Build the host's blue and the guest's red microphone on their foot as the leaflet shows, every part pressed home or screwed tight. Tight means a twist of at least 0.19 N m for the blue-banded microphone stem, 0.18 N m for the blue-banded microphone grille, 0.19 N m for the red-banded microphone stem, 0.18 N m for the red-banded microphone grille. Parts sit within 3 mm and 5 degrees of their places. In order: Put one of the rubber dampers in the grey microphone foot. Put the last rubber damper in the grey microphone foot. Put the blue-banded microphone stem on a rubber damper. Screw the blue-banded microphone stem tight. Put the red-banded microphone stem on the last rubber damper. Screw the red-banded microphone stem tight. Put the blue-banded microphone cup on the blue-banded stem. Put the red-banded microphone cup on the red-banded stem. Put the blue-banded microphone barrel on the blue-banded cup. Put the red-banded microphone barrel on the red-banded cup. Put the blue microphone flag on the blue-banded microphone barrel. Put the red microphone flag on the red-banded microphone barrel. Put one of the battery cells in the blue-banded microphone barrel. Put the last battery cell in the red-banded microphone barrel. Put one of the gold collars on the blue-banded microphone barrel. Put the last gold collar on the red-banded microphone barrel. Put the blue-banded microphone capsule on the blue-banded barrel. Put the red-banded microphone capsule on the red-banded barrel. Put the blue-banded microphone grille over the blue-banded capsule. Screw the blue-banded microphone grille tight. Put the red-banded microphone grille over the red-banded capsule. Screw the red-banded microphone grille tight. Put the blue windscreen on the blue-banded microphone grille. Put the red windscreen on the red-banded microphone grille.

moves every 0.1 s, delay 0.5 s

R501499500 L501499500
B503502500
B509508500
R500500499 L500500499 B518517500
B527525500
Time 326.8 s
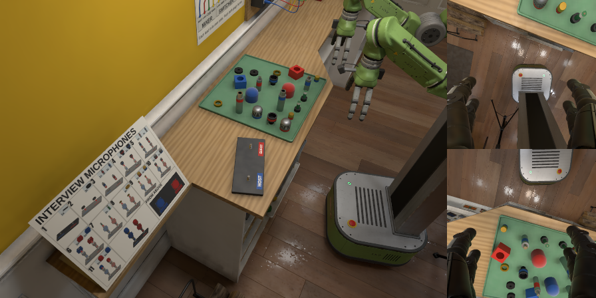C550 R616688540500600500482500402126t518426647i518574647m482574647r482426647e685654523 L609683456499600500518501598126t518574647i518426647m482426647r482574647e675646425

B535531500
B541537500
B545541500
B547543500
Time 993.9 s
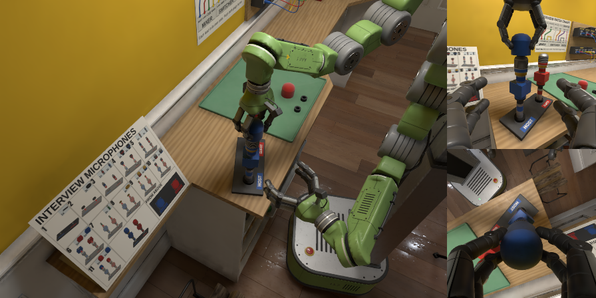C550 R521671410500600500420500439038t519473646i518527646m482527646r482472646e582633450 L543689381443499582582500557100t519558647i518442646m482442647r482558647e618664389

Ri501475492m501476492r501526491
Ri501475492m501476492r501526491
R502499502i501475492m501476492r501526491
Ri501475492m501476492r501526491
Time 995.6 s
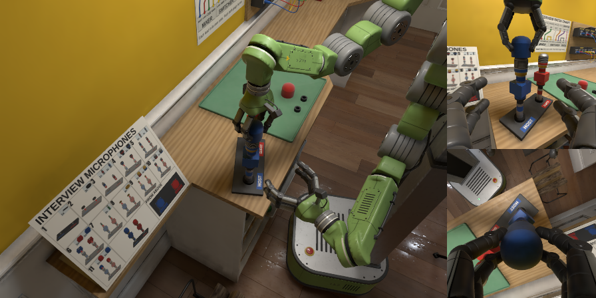C550 R521672410500600500420500439038t519473646i518527646m482528646r482473646e583634451 L543689381443499582582499557100t519558647i518442646m482442647r482558647e618664389

R501504501i502475492m502476492r502526491
R501504501i502475492m502476492r502526491
R502504501i502475492m502476492r502526491
R502504501i502475492m502476492r502526491
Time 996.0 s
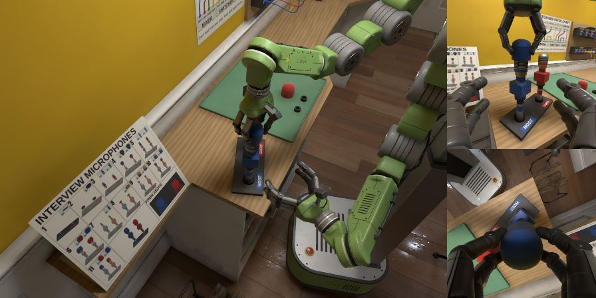C550 R521674410500600500420500439038t519473646i518527646m482527646r482473646e583634451 L543689381443499582582500557100t519558647i518442646m482442647r482558647e618664389

R502504501i502475492m502476492r502526491
R501503501i502475492m502476492r502526491
R501503501i502475492m502476492r502526491
R501502501i502475492m502476492r502526491
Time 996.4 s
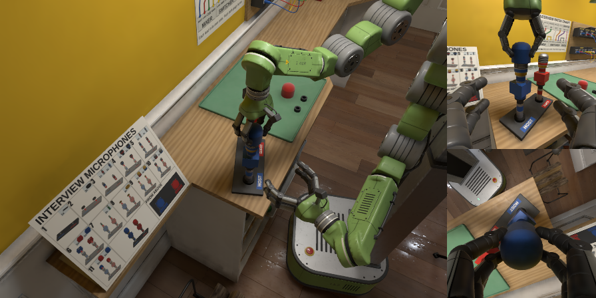C550 R521676410500600500420500439038t519473646i518527646m482527646r482473646e583636451 L543689381443499582582500557100t519558647i518442646m482442647r482558647e618664389

R502502501i502475492m502476492r502526491
R502502501i502475492m502476492r502526491
R501502501i502475492m502476492r502526491
R501501501i502475492m502476492r502526491
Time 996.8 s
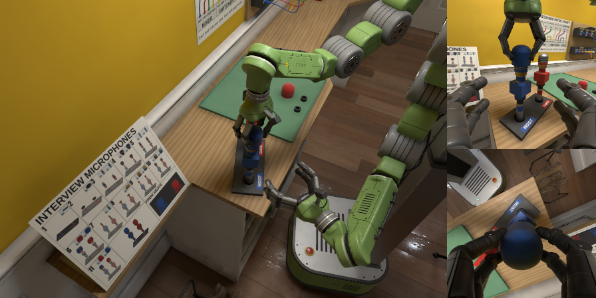C550 R521678410500600500420500439038t519473646i518527646m482528646r482473646e584637451 L543689381443499582582500557100t519558647i518442646m482442647r482558647e618664389

Ri502475492m502476492r502526491
R501501501i502475492m502476492r502526491
R501501501i502475492m502476492r502526491
R501501501i502475492m502476492r502526491
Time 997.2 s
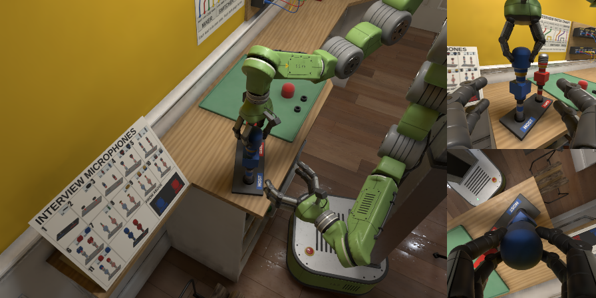C550 R521679411500600500420500439038t519473646i518527646m482528646r482473646e584637451 L543689381443499582582500557100t519558647i518442646m482442647r482558647e618664389

R501502501i502475492m502476492r502526491
Ri502475492m502476492r502526491
R502503501i502475492m502476492r502526491
Ri502475492m502476492r502526491
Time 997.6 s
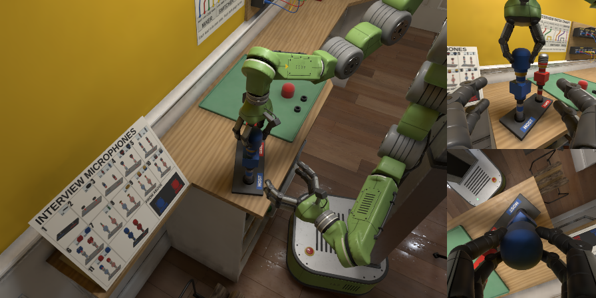C550 R521680410500600500420500439038t519473646i518527646m482527646r482473646e584637451 L543689381443499582582500557100t519558647i518442646m482442647r482558647e618664389

R502504501i502475492m502476492r502526491
R501505501i502475492m502475492r502525491
R501499501i503475492m503476492r503525491
Ri503475492m503476492r503525491
Ri503475492m503475492r503525491
Ri503475492m503476492r503525491
Ri503475492m503476492r503525491
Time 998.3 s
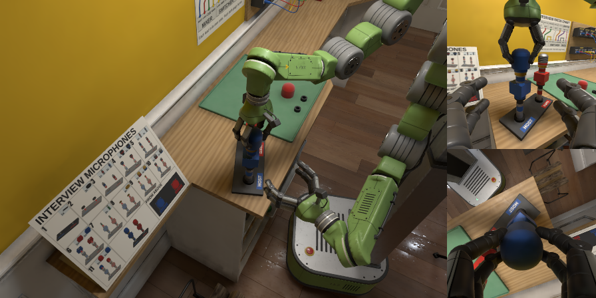C550 R521680410500600500420500439038t519473646i518527646m482527646r482473646e584638451 L543689381443499582582500557100t519558647i518442646m482442647r482558647e618664389

Ri503475492m503476492r503525491
Ri503475492m503476492r503525491
Ri503475492m503476492r503525491
R501498501i503475492m503476492r503525491
Ri503475492m503476492r503525491
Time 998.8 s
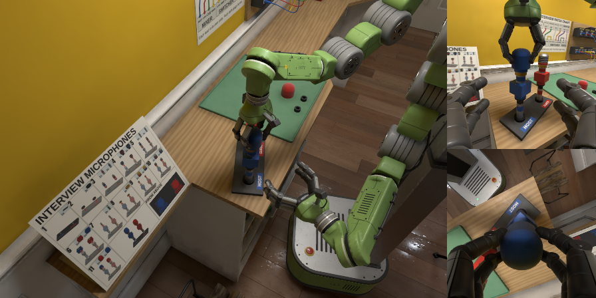C550 R521680410500600500420500439038t519473646i518527646m482528646r482473646e584637451 L543689381443499582582500557100t519558647i518442646m482442647r482558647e618664389

R501497501i503475491m503475492r503525491
Ri503475491m503476492r503525491
Ri503475491m503476492r503525491
Ri503475491m503475492r503525491
Ri503475491m503475492r503525491
Ri503475491m503475492r503525491
Ri503475492m503475492r503525492
Ri503475492m503475492r503525492
Ri503475491m503475492r503525491
Ri503475491m503475492r503525491
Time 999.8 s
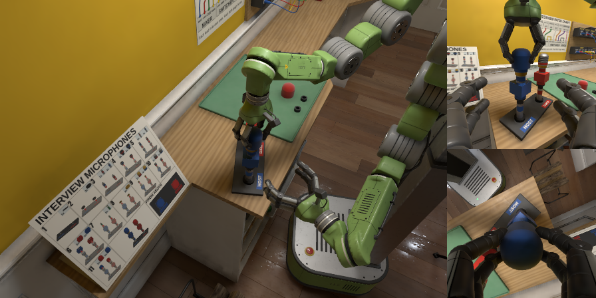C550 R521679410500600500420500439038t519473646i518527646m482528646r482473646e584637451 L543689381443499582582500557100t519558647i518442646m482442647r482558647e618664389

R502500501i503475491m503475492r503525491
R502501501i503475491m503475492r503525491
Ri503475491m503475492r503525491
R501501501i503475491m503475492r503525491
Ri503475491m503475492r503525491
R501502501t498517495i503475492m503475492r503525491
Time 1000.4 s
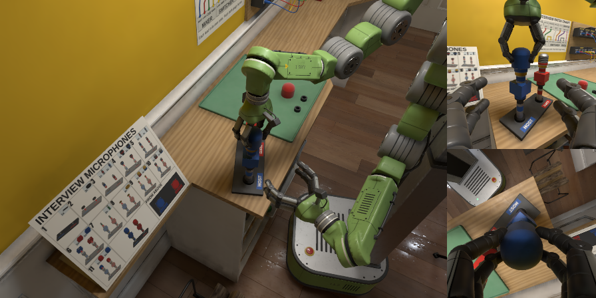C550 R521679410500600500420500439038t519473646i518527646m482528646r482473646e584637451 L543689381443499582582499557100t519558647i518442646m482442647r482558647e618664389

Ri503475492m503475492r503525491
R501502501i503475492m503476492r503525492
R501503501i503475492m503475492r503525492
Ri503475492m503475492r503525492
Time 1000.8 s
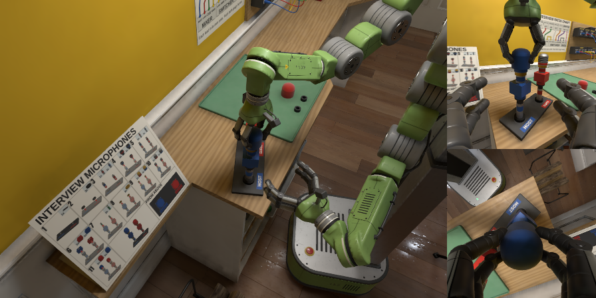C550 R521680410500600500420500439038t519473646i518527646m482527646r482473646e584638451 L543689381443499582582500557100t519558647i518442646m482442647r482558647e618664389

R501504502i503475492m503475492r503525492
R501505502i503475492m503475492r503525492
R501500501i503475492m503476492r503525492
Ri503475492m503476492r503525492
Ri503475491m503475491r503525491
Ri503475492m503476492r503526491
Ri503475492m503476492r503526491
R501500501i503475492m503476492r503525491
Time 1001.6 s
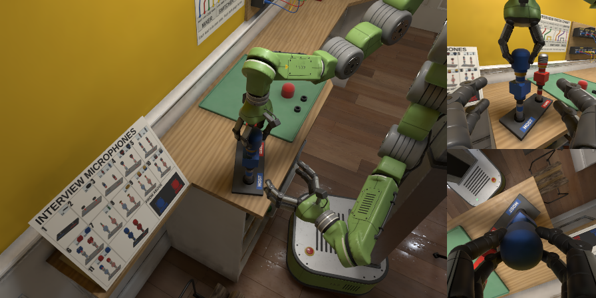C550 R521680410500600500420500440038t518473646i518527646m482528646r482473646e584637451 L543689381443499582582500557100t519558647i518442646m482442647r482558647e618664389

Rt499515495i503478493m503478493r503523492
Rt500507498i501490497m501490497r501511497
Rt500499500i500500501m500500501r500500501
Ri500501500m500501500r500499500
Rt500499500i500502500m500502500r500499500
Rt500498500i500502500m500502500r500499500
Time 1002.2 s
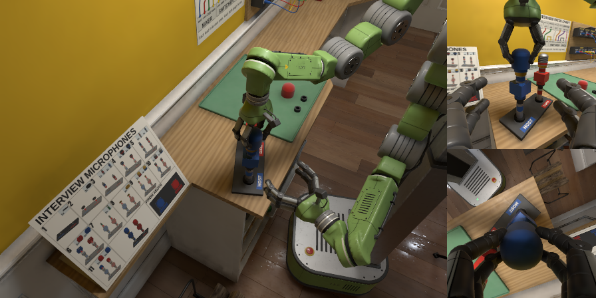C550 R521680410500600500420500439041t519471646i518528646m482529646r482471647e584637451 L543689381443499582582500557100t519558647i518442646m482442647r482558647e618664389

Rt500497500i500503500m500504500r500497500
Rt500490500i500510500m500510500r500490500
Rt500490500r500489500
Rt500493500r500493500
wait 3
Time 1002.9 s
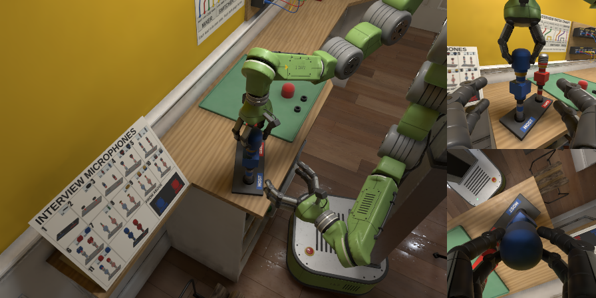C550 R521680410500600500420500439047t519468646i518531646m482532646r482469647e584638451 L543689381443499582582499557100t519558647i518442646m482442647r482558647e618664389

hold
R502495501
R502491501
R501485501
R502479501
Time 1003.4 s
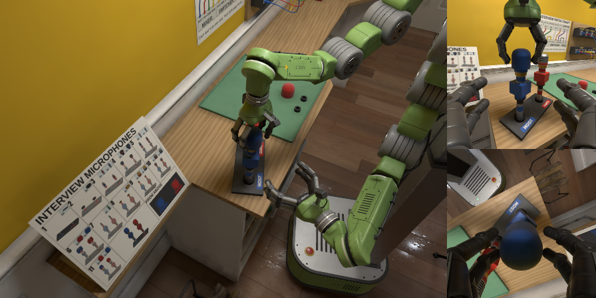C550 R521680410500600500420500439064t519460646i518540646m482540646r482460647e584638451 L543689381443499582582500557100t519558647i518442646m482442647r482558647e618664389

R501471501
R502468503e498476499 Le500501499
R506474517
R510484533
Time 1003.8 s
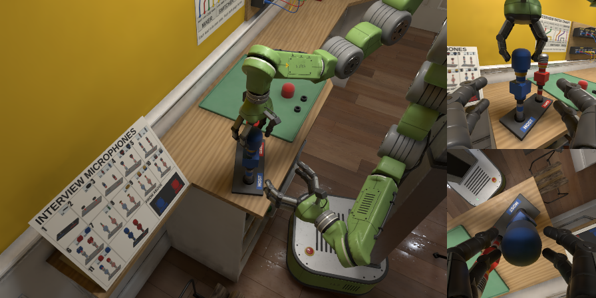C550 R521677410500600500421500439064t519460646i518540646m482540646r482460647e583636451 L543689381443499582582500557100t519558647i518442646m482442647r482558647e618664389

R512495543
R513501548
R514504549
R514504549
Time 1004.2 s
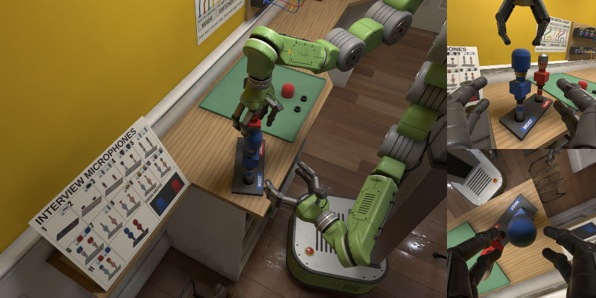C550 R522665413500600500420499439064t519460646i518540646m482540646r482460647e584629452 L543689380443499582582500557100t519558647i518442646m482442647r482558647e618664389

R513505548
R513505548e523493523 Le500501500
R514507548
R516509547
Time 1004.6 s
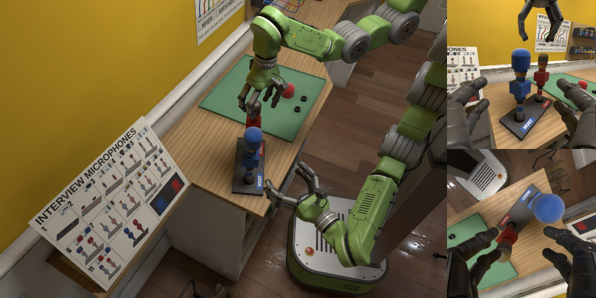C550 R527664432499600499420499439064t519460646i518540646m482540646r482460647e592631464 L543689381443499582582500557100t519558647i518442646m482442647r482558647e618664389

R517513546
R517516545
R518520543
R519523540
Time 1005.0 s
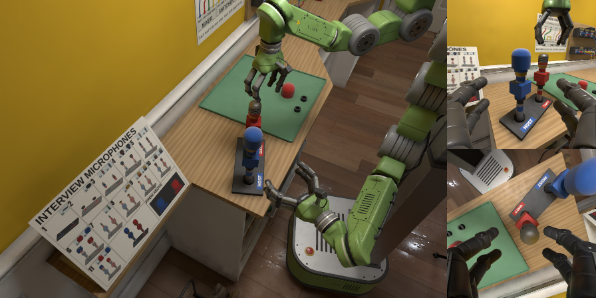C550 R532666452500600499421499439064t519460646i518540646m482540646r482460647e602630474 L543689381443499582582500557100t519558647i518442646m482442647r482558647e618664389

R520525539
R520524538e523511507 Le500501500
R520525538
R520525538
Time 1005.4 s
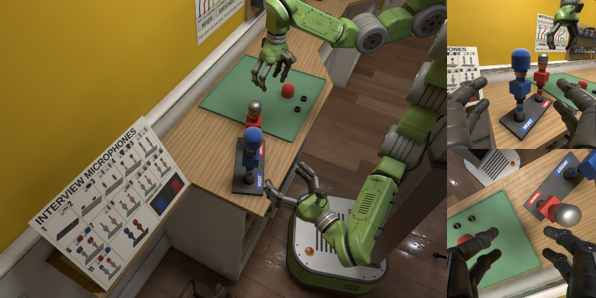C550 R539672471500600499421499439064t519460646i518540646m482540646r482460647e612635481 L543689381443499582582500557100t519558647i518442646m482442647r482558647e618664389

R520526538
R519526538
R519525537
R520524537
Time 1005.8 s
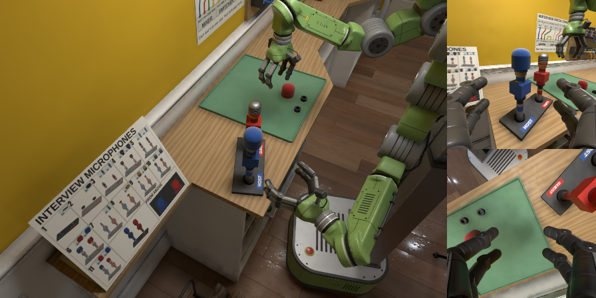C550 R547683488500600499421499439064t519460646i518540646m482540646r482460647e621641484 L543689381443499582582500557100t519558647i518442646m482442647r482558647e618664389

R521524537
R521525537
R520525538
R520526537
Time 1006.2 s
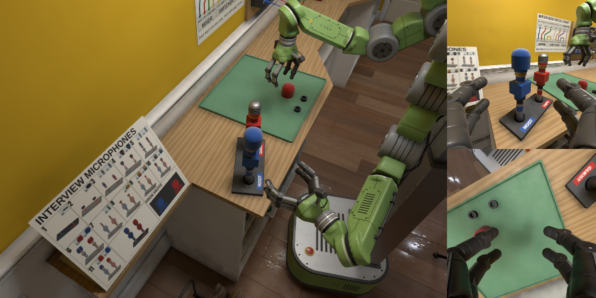C550 R555694504500600499421499439064t519460646i518540646m482540646r482460647e628646485 L543689381443499582582500557100t519558647i518442646m482442647r482558647e618664389

R519528533
R517530526
R511531515
R505530505
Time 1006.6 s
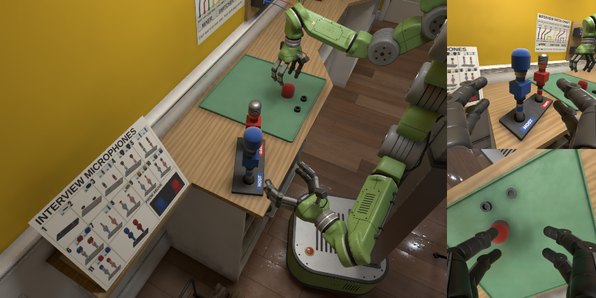C550 R563705521500600499421499439064t519460646i518540646m482540646r482460647e631650485 L543689381443499582582500557100t519558647i518442646m482442647r482558647e618664389

R502526500
R500520499
R500514499
R500508500
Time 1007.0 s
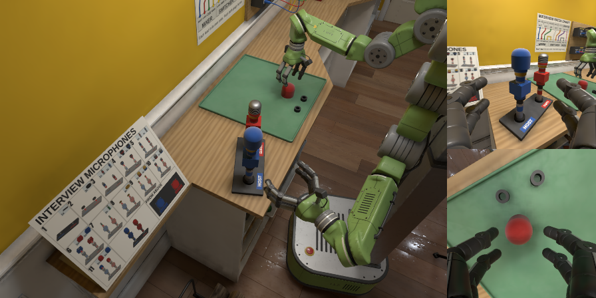C550 R570718532500600499421499439064t519460646i518540646m482540646r482460647e631653486 L543689381443499582582500557100t519558647i518442646m482442647r482558647e618664389

R500503500
hold
hold
hold
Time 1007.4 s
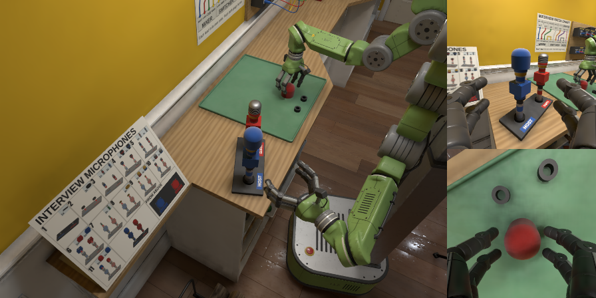C550 R570728532500600499420500439064t519460646i518540646m482540646r482460647e630656486 L543689381443499582582500557100t519558647i518442646m482442647r482558647e618664389

hold
R501500499
hold
R500500499
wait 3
R501501500
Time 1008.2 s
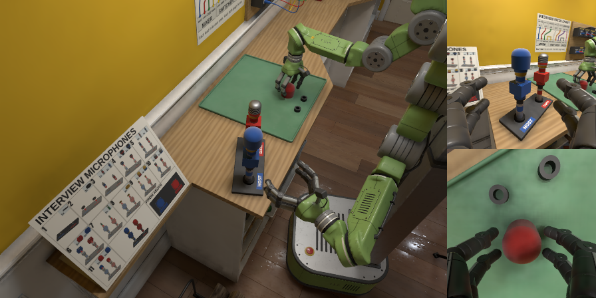C550 R570729532500600500420500439064t519460646i518540646m482540646r482460647e631656486 L543689381443499582582500557100t519558647i518442646m482442647r482558647e618664389

R501503500
R501505500
R501504500
R501502501
hold
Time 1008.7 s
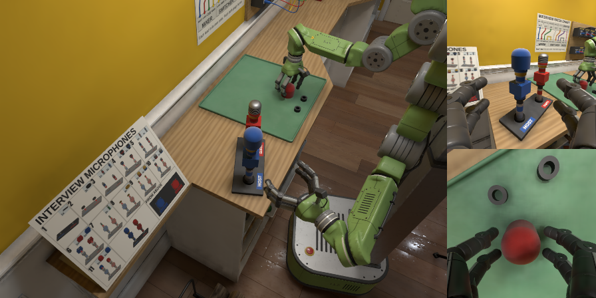C550 R570729531500600500421500439064t519460646i518540646m482540646r482460647e631656486 L543689381443499582582500557100t519558647i518442646m482442647r482558647e618664389

R501500500
hold
hold
Rt500505500i500495500m500495500r500505500
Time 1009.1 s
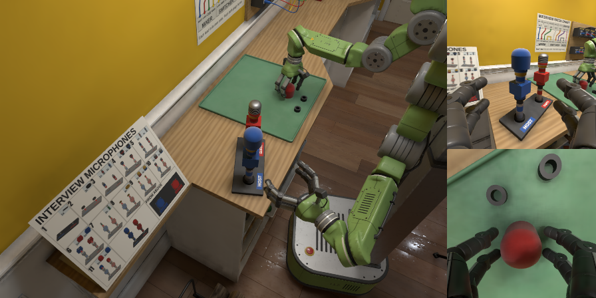C550 R570731531500600500420500439064t519460646i518540646m482540646r482460647e630657486 L543689381443499582582500557100t519558647i518442646m482442647r482558647e618664389

hold
Rt500505500r500505500
Rt500505500i500495500m500495500r500505500
Rt500505500i500495500m500495500r500505500
Rt500504500r500505500
Rt500504500i500495500m500496500r500505500
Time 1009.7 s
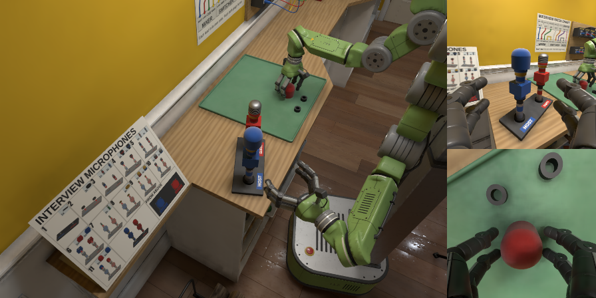C550 R570731532500600500420500439060t519462646i518538646m482538646r482462647e630657486 L543689381443499582582500557100t519558647i518442646m482442647r482558647e618664389

Rt500504500i500495500m500496500r500505500
Rt500504500m500496500r500505500
Rt500501500i500499500m500499500r500502500
Rt500507499i500489498m500489498r500512497
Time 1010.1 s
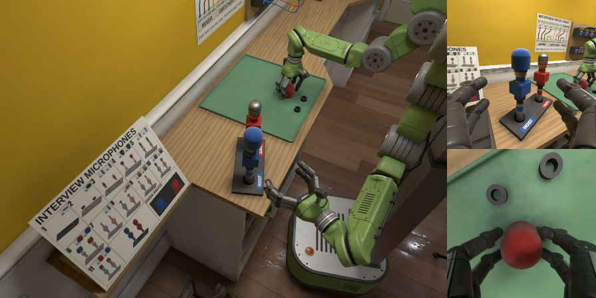C550 R570731532500600500420500439048t519468646i518532646m482532646r482468647e630657486 L543689381443499582582500557100t519558647i518442646m482442647r482558647e618664389

Rt500514496i500478494m500479494r500522493
Rt500518494i500472490m500473491r500528490
hold
Ri500474491
hold
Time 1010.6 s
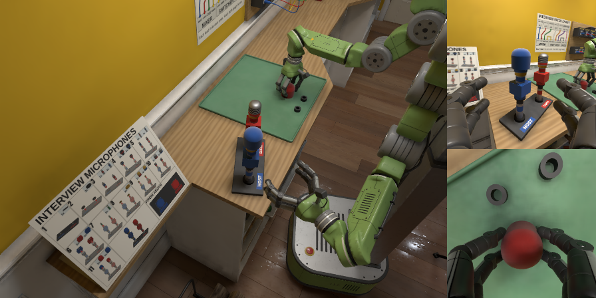C550 R570731532500600500420500439043t519471647i518530647m482530647r482471647e630657486 L543689381443499582582500557100t519558647i518442646m482442647r482558647e618664389

hold
hold
hold
hold
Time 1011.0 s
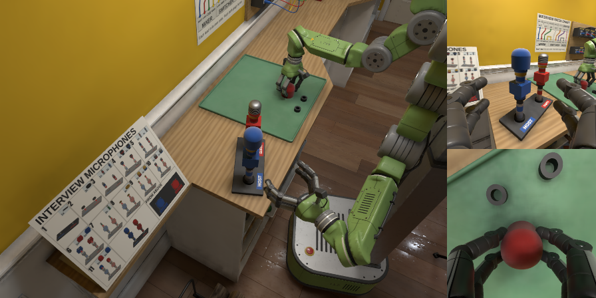C550 R570731532500600500420500439039t519473646i518528646m482528646r482473646e630657486 L543689381443499582582500557100t519558647i518442646m482442647r482558647e618664389

R501497500e501505499 Le501507502
R501493500
R501488500
R500482499
R499477495
R495472490
R491472480
R486472472
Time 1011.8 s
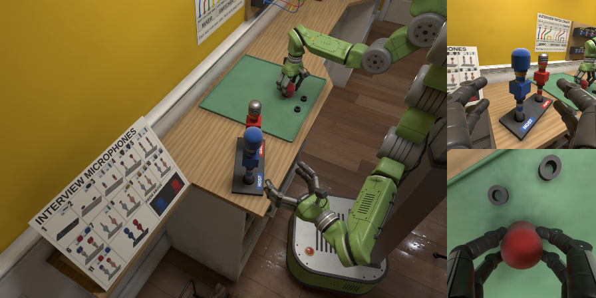C550 R570728532500600500420500439039t519473646i518528646m482528646r482473646e631657486 L543689381443499582582500557100t519558647i518442646m482442647r482558647e618666390

R483472468
R482471467
R481470466
R481470466
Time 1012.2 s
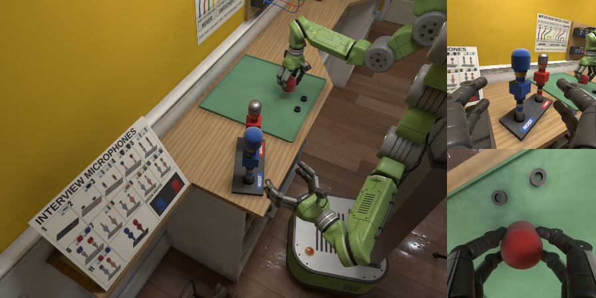C550 R567717527500600500420500439039t519473646i518528646m482528646r482473646e632655485 L543689381443499582582500557100t519558647i518442646m482442647r482558647e618666389

R481470466
R482471466
R482471466
R482470466
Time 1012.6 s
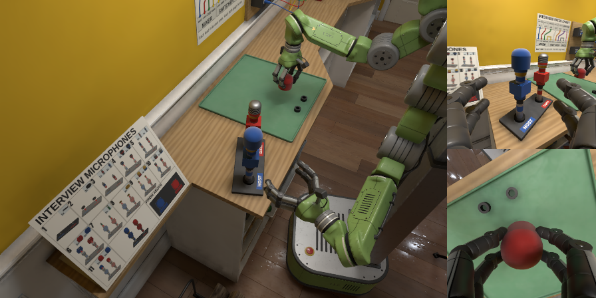C550 R560705513500600501420500439039t519473646i518528646m482528646r482473646e631652485 L543689381443499582582500557100t519558647i518442646m482442647r482558647e618666389

R482470466
R482470467
R481470467
R481471466
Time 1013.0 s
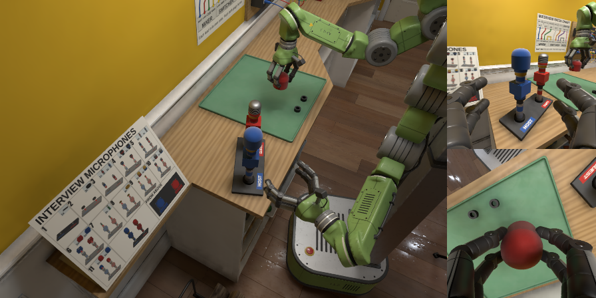C550 R552692498500600501420500439039t519473646i518528646m482528646r482473646e626648485 L543689381443499582582500557100t519558647i518442646m482442647r482558647e618666389

R482472466
R482473465
R481476463
R481482462
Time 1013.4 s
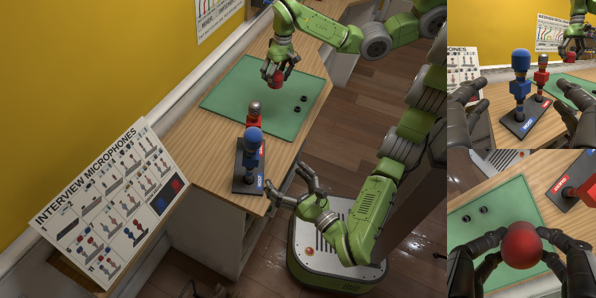C550 R543679483500600500420500439038t519473646i518528646m482528646r482473646e617641483 L543689381443499582582500557100t519558647i518442646m482442647r482558647e618666389

R481489462e477486485 Le500501500
R481494463e479486485
R484499468
R488504475e487497489 Le500500500
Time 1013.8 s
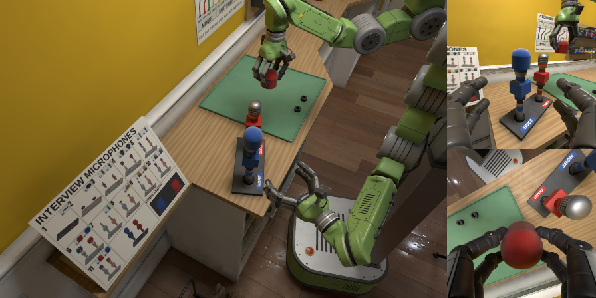C550 R535668468500600500420501439038t519473646i518528646m482528646r482473646e606633479 L543689381443499582582500557100t519558647i518442646m482442647r482558647e618666389

R494510486
R498514495
R500512500
R501507501
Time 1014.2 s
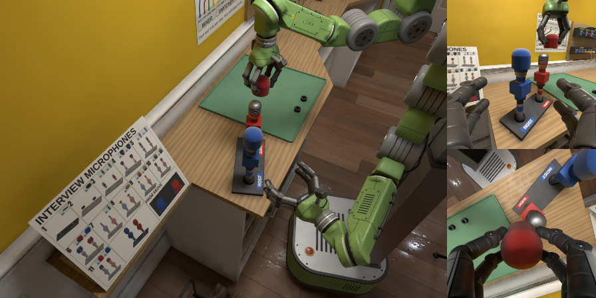C550 R526665452501600501420501439038t519474646i518528646m482528646r482473646e596628472 L543689381443499582582500557100t519558647i518442646m482442647r482558647e618666389

hold
hold
hold
hold
